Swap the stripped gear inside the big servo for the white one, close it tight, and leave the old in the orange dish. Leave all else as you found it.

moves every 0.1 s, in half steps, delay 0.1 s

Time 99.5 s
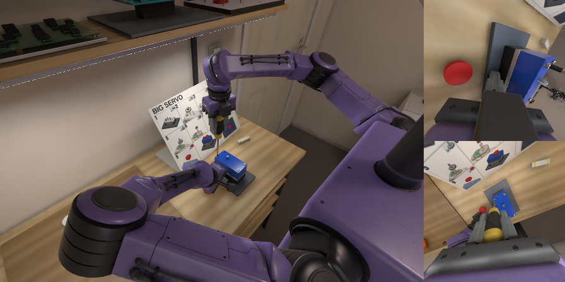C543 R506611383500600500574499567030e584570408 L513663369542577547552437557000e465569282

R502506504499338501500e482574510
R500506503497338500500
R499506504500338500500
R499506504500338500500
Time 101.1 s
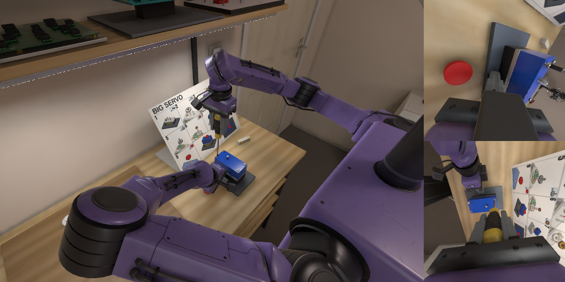C543 R506611383500600500423500564030e580587409 L513663369542577547552437557000e465569282

R500482503500552500500
R500488503500594500500e513456504
R500494503500630500500e520450505
R502498504500648500500
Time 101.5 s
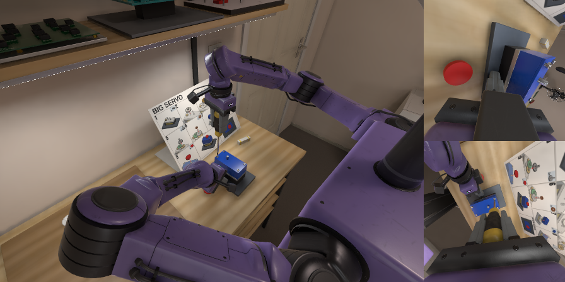C543 R506609384500600500453500588030e581581409 L513663369542577547552437557000e465569282

R503500506500654500500
R503498506500656500500e525438499
R503498508501658501500
R504500510501658501500e522442494
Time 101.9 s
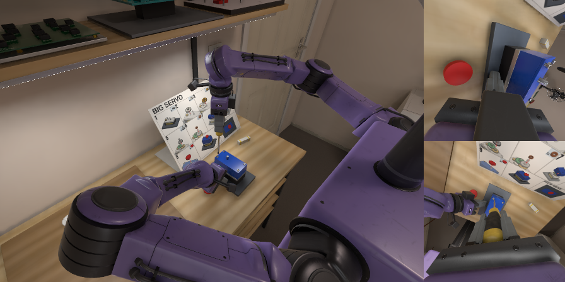C543 R507609384500600500533500594030e585571409 L513663369542577547552437557000e465569282

R506500511500658500500e525440491
R506500511500658500500e522442488
R506498511500658500500e522440483
R506500511500658500500e521442481
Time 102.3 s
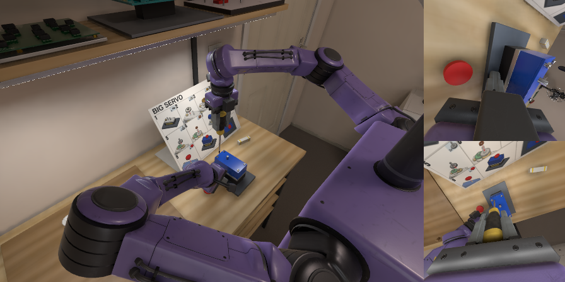C543 R508609385500600500592500538030e588562407 L513663369542577547552437557000e465569282

R509500511500658500500e522440477
R509500511500658500500e519440474
R509500511500658500500e518440470
R507500513500658500500e516442466
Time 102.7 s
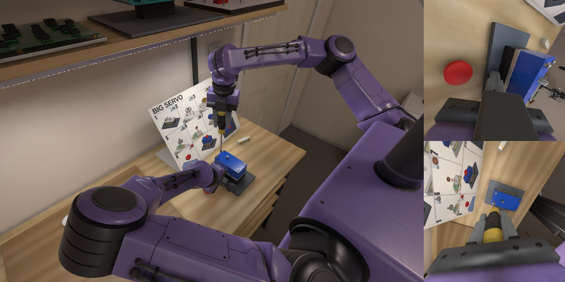C543 R509609387500600500590500456030e591553404 L513663369542577547552437557000e465569282

R507500513500658500500e515444461
R507498513500658500500e513446457
R507498513500658500500e510448455
R507498513500658500500e509448450
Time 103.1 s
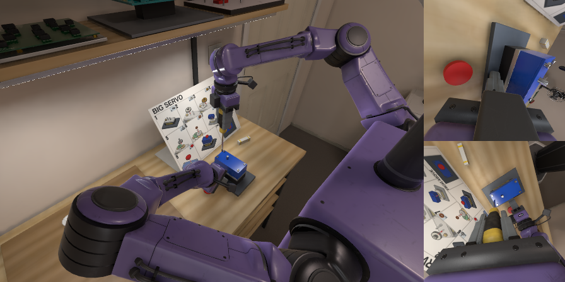C543 R511609388500600500527500404030e593545398 L513663369542577547552437557000e465569282

R507500513500658500500e506450448
R509500511500658500500e502454443
R507500510500658500500e500458439
R507500510500658500500e497460436
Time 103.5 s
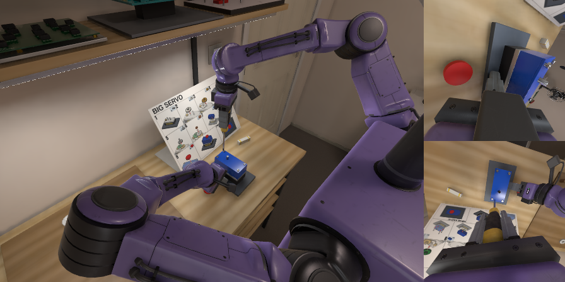C543 R512609390500600500446500416030e594537389 L513663369542577547552437557000e465569282

R504500510500658500500e494464434
R504498510500658500500e490468432
R503498508500658500500e487472430
R503500508500658500500e486478428
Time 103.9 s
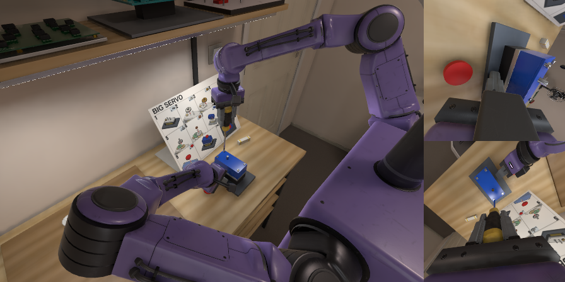C543 R513609391500600500401500484030e593532379 L513663369542577547552437557000e465569282

R502506507500658500500e481482427
R502510504500650500500
R500510503500610500500
R500506503500566500500
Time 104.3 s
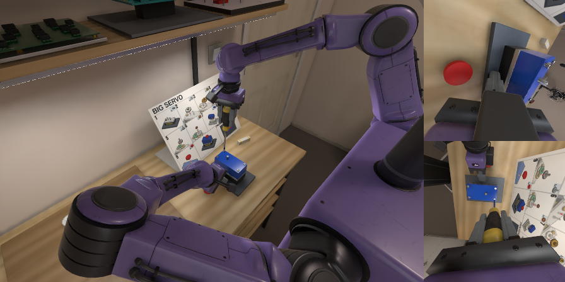C543 R513610391500600499419500559030e590530368 L513663369542577547552437557000e465569282

hold
hold
hold
hold
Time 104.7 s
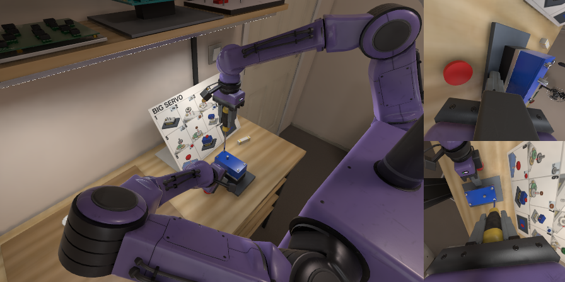C543 R513610391500600499427500569030e589530367 L513663369542577547552437557000e465569282

R499510501
R499520501
hold
hold
R500508503
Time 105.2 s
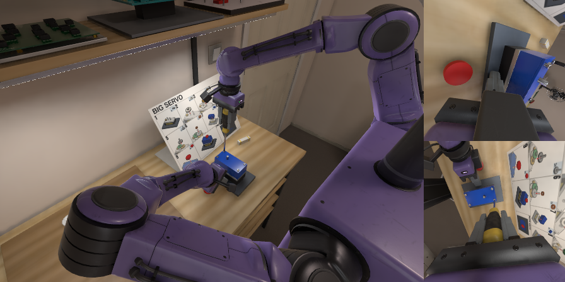C543 R513612391500600500427500569030e589530367 L513663369542577547552437557000e465569282

hold
hold
R499508501
R499508501501492499500
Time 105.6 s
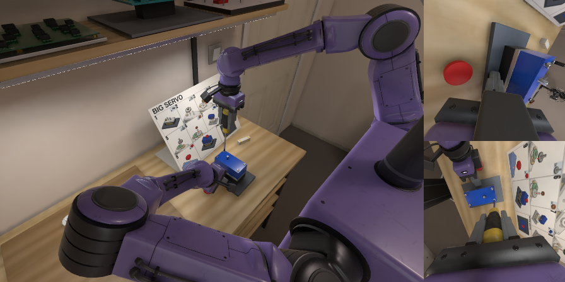C543 R514612391500600499427500569030e589530367 L513663369542577547552437557000e465569282

R499508501501454499500
R497508503501408499500e512508545
R497508503500372500500e517512566
R497508503499354499500e519518576
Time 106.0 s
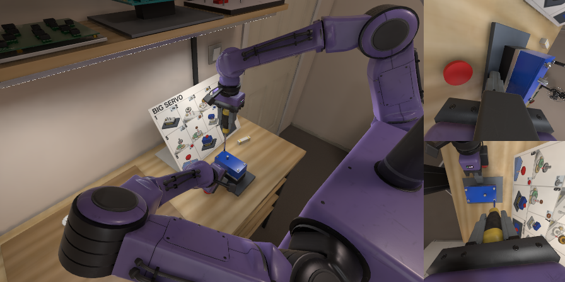C543 R513612391500600501408500539030e590530371 L513663369542577547552436557000e465569282

R499508504497348500500e520522577
R497508503497344500500e517526577
R497508503497344500500e516530576
R497508503499344499500e513536576
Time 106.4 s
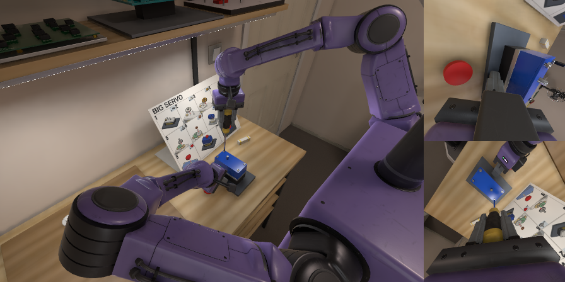C543 R513612391500600501408500461030e593534382 L513663369542577547552437557000e465569282

R497508503499344499500e512540575
R497506503499344499500e510544571
R499506501499344499500
R499506501497344500500
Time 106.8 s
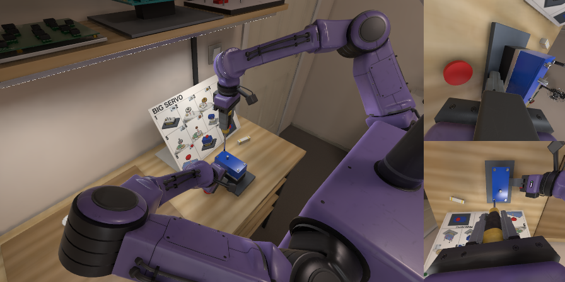C543 R513612391500600501466501406030e595539393 L513663369542577547552437557000e465569282

R499506501497344500500e506554561
R499506501499344499500
R499506501499344499500
R499506501499352499500e501556548
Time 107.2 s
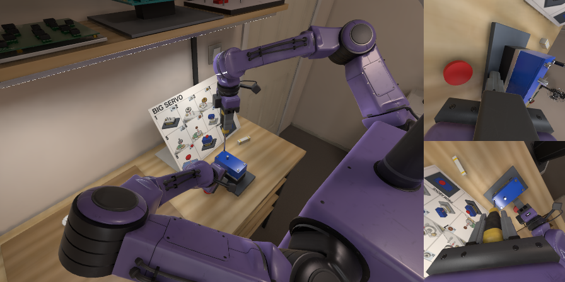C543 R513612391500600501546501411030e595547401 L513663369542577547552437557000e465569282

R500506503497390500500
hold
hold
R499506501500490500500
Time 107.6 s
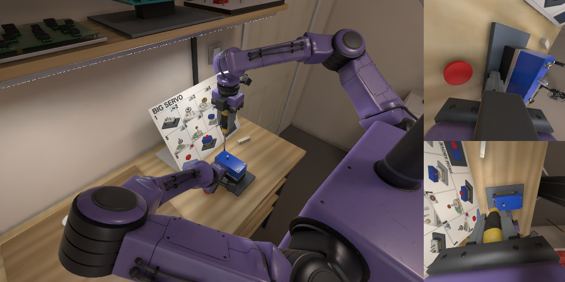C543 R513612391500600500581500442030e595552405 L513663369542577547552437558000e465569282

hold
R499506501
R499504501
R500494503
R500486503500506500500
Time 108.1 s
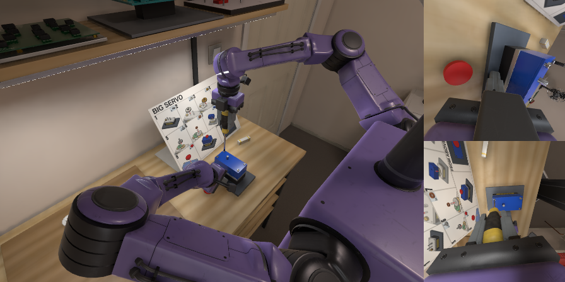C543 R513612391500600500582500443030e595552405 L513663369542577547552437557000e465569282

R500484503500544500500
R499486501500590500500e502464472
R500494500500628500500e501454462
R499498501500646500500
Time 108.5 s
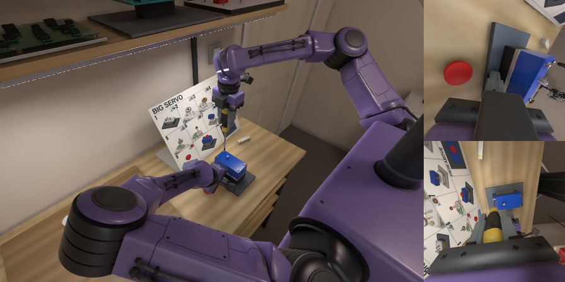C543 R513610391500600500565500424030e596548402 L513663369542577547552437557000e465569282

R500500503500652500500
R500500503500652500500e497452445
R502498504500654500500
R502498504500654500500
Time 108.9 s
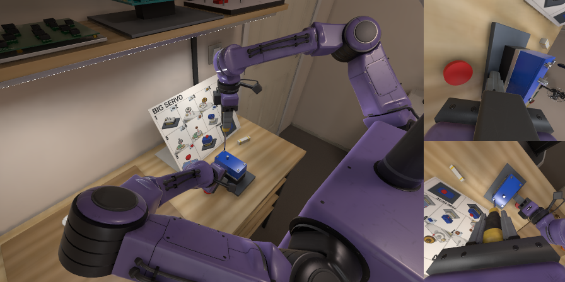C543 R513610391500600500490500400030e595540394 L513663369542577547552436557000e465569282

R502498504500654500500e493460438
R500500503500654500500
R500500503500654500500
R500500503500654500500e487472432
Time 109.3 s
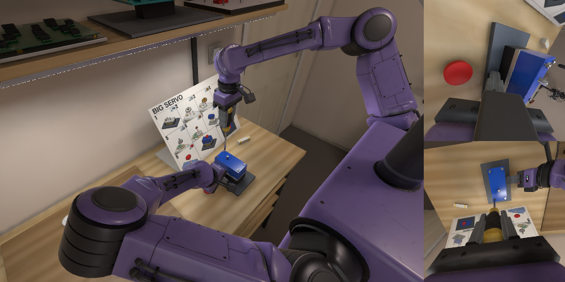C543 R513610391500600500421500439030e594534383 L513663369542577547552437557000e465569282

R500500503500654500500
R500500503500654500500
R500500503500654500500
R500500503501646501500e482488433
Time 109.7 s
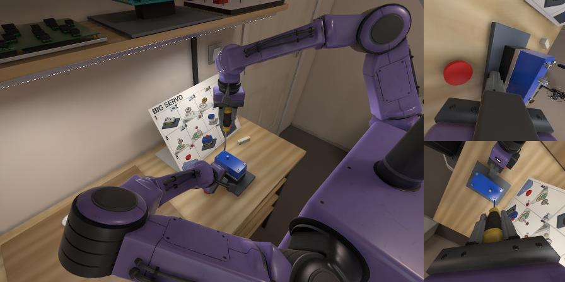C543 R514610391500600499401500517030e591530372 L513663369542577547552437557000e465569282

R497500503501608501500
R499500504500564500500
R499500501500528500500
hold
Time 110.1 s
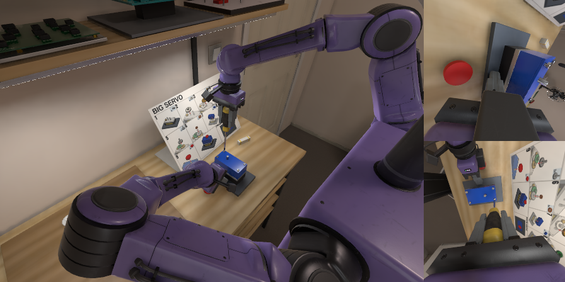C543 R514610391500600500426500567030e589530367 L513663369542577547552436557000e465569282

hold
R499500501
R499502501
R500512503
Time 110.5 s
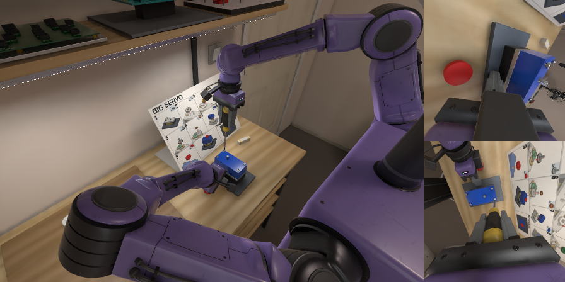C543 R513610391500600500427500569030e589530366 L513663369542577547552437557000e465569282

R500520503500492500500e502504521
R499520501500452500500e510508548
R499514501500406500500e516512568
R497506503500368500500e519516576
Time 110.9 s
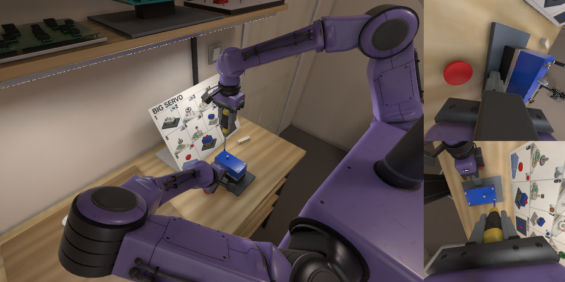C543 R513612391500600500416500554030e590530371 L513663369542577547552437557000e465569282

R497506503499348499500
R497506503499342499500
R497506503499340499500
R499506504497338500500
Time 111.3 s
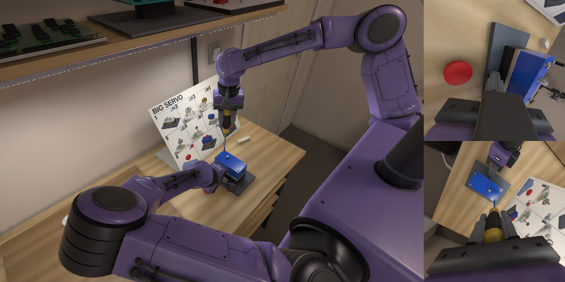C543 R513612391500600501403500476030e593533382 L513663369542577547552437557000e465569282

R497506503497338500500
R499506501499338499500
R499506501499338499500e507548568
R499506501499338499500
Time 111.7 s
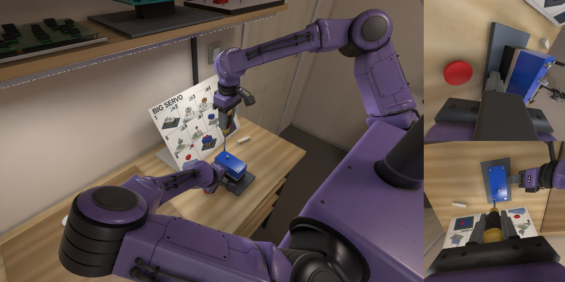C543 R513612391500600501454501411030e595539392 L513663369542577547552437557000e465569282

R499506501499338499500
R499506501499338499500e501558562
R499506501499338499500
R499506501499338499500
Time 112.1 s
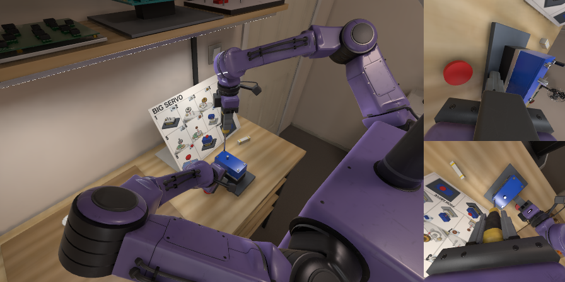C543 R513612391500600501537501407030e595547401 L513663369542577547552437557000e465569282

R500506503499338499500e498564548
R501506501499338499500
R501506501499338499500e495566540
R501506501499338499500
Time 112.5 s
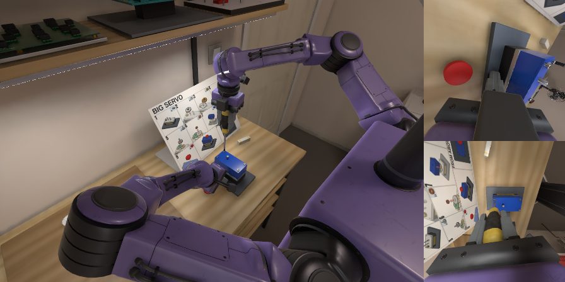C543 R513612391500600500595500467030e595555407 L513663369542577547552437557000e465569282

R501506501499336499500e491566533
R501506501500336500500
R501506501500338500500e489568526
R500506503500338500500
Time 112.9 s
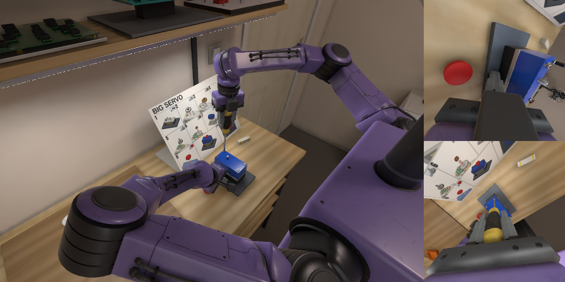C543 R513612391500600500586500551030e594565412 L513663369542577547552436557000e465569282

R500506503499338499500e486570517
R500506503499338499500
R500506503499338499500
R500506503500338500500e483572509
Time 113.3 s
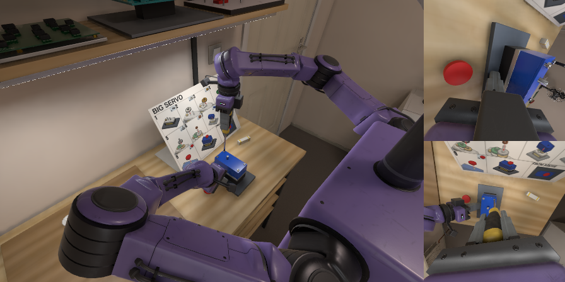C543 R513612391500600500519500598030e592574414 L513663369542577547552436557000e465569282

R500506503499336501500
R500506503499336501500
R499506504497346500500
R499506504497386500500
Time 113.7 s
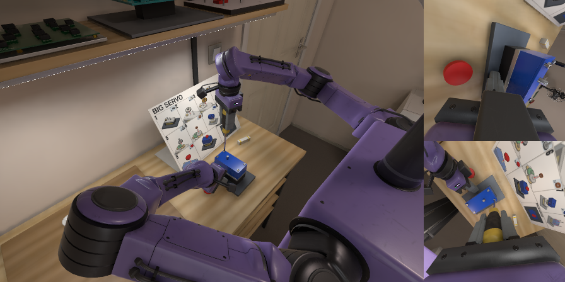C543 R514612391500600500438500578030e589584415 L513663369542577547552437557000e465569282

R499506501500432500500e493532499
R499506501
R499506501500488500500
R499506501
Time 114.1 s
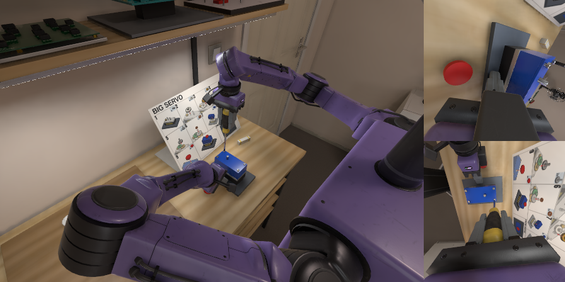C543 R514612391500600500418500557030e588587414 L513663369542577547552437557000e465569282

hold
R499504501
R499494501
R499486501500508500500
R499484501500548500500
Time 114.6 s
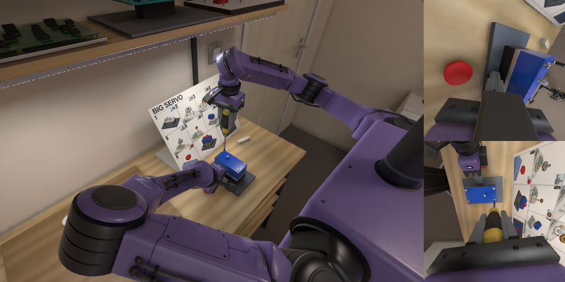C543 R513611391500600500418500557030e588587414 L513663369542577547552437558000e465569282

R500486500500594500500e513456501
R500494500500632500500e514446500
R499498501500650500500
R499498501500656500500
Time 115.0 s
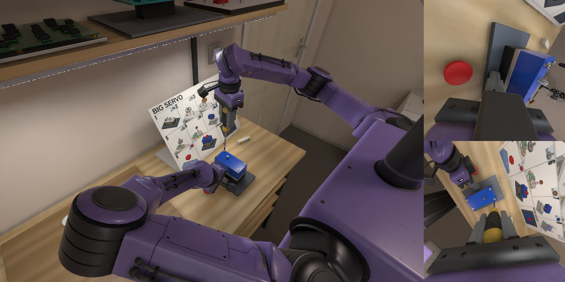C543 R514610391500600500462500592030e590579414 L513663369542577547552437558000e465569282

R499498501500660500500e520436494
R500498503500660500500
R500500503500660500500e517442488
R500500503500660500500
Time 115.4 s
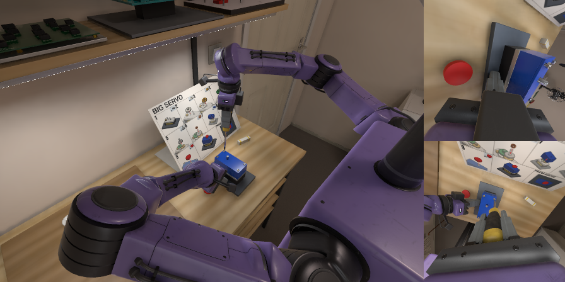C543 R514609391500600500544500590030e593569413 L513663369542577547552437557000e465569282

R499500501500662500500e514440480
R497500503500662500500
R499500501500662500500e511440474
R500500503500660500500
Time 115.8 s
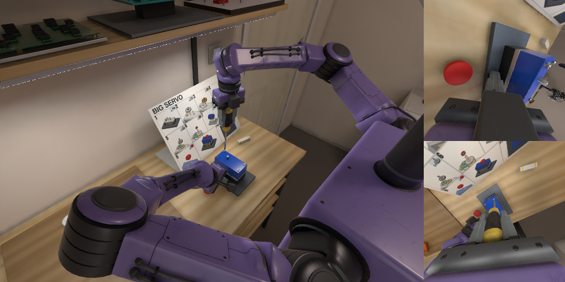C543 R513610391500600500597500525030e595560410 L513663369542577547552437557000e465569282

R500500503500660500500e509442467
R500500503501660499500
R499498501501660499500e503444459
R499498504501660499500
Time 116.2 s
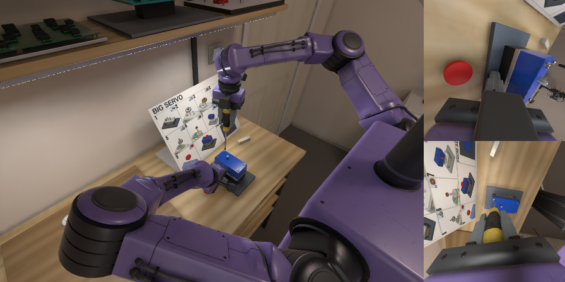C543 R514610391500600500582500443030e596550404 L513663369542577547552437557000e465569282

R499498504500662500500
R500500503500662500500e500446448
R500500503500662500500
R500500503500660500500e496454444
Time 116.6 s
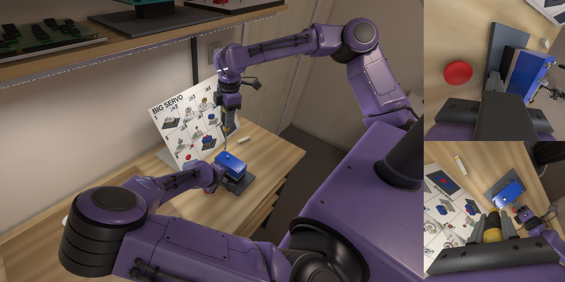C543 R514610391500600500511500401030e596542396 L513663369542577547552437557000e465569282

R500500503500660500500
R499500504500660500500
R499500504500660500500e489462431
R499500504500662500500
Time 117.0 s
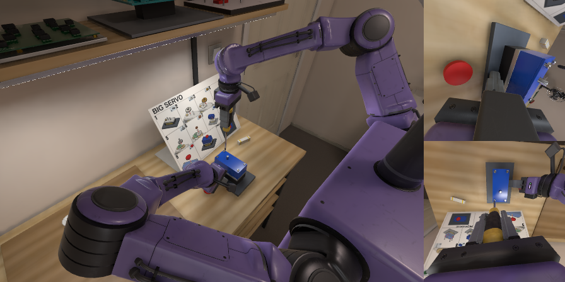C543 R514610391500600499432500427030e595535386 L513663369542577547552437557000e465569282

R499498501501662499500e486470428
R499498501501662499500
R499498501501660499500
R500500503501660501500
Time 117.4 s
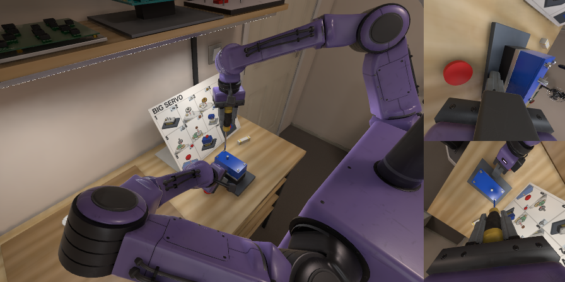C543 R514609391501600500400501504030e592531375 L513663369542577547552437557000e465569282

R499500504501652501500e486490448
R499500504501614501500
hold
hold
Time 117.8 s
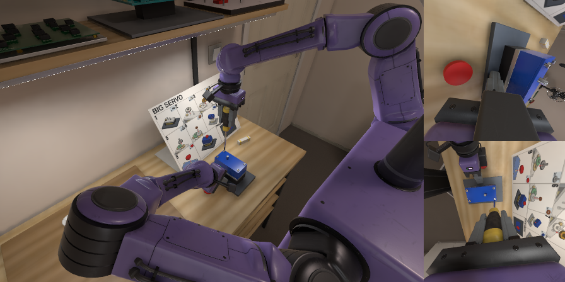C543 R514609391500600500424500565030e590529368 L513663369542577547552437557000e465569282

hold
hold
hold
R500512500
R500522500500492500500
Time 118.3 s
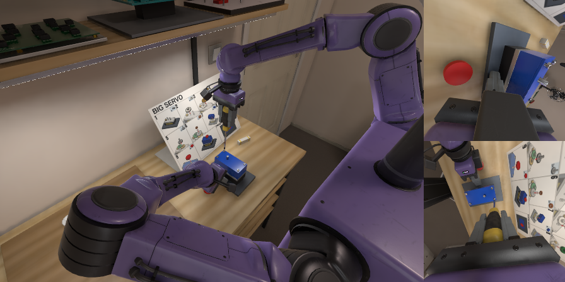C543 R514609391500600500427500568030e590529368 L513663369542577547552437557000e465569282

R499522499500452500500e502508530
R497514500500406500500e511512552
R499506501499368499500e517516569
R497506503499350499500
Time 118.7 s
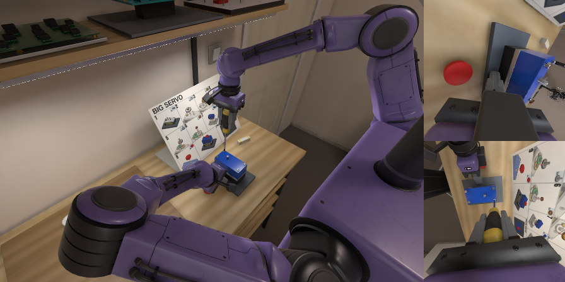C543 R513612391500600501411500546030e591531373 L513663369542577547552436557000e465569282

R497506503497342500500
R497506503499340499500e516532582
R499506501497338500500
R499506501497338497500
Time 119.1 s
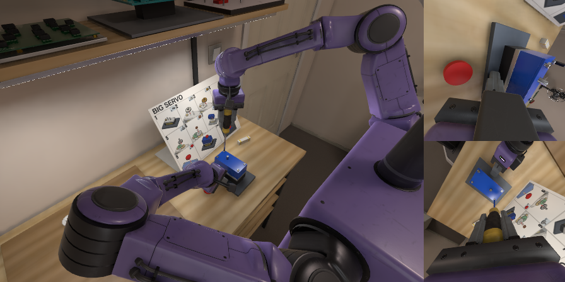C543 R513612391500600501406500466030e594534384 L513663369542577547552437557000e465569282

R499506501496338499500e510546576
R499506501497338497500
R499506501497338497500e506554569
R499506501497338497500
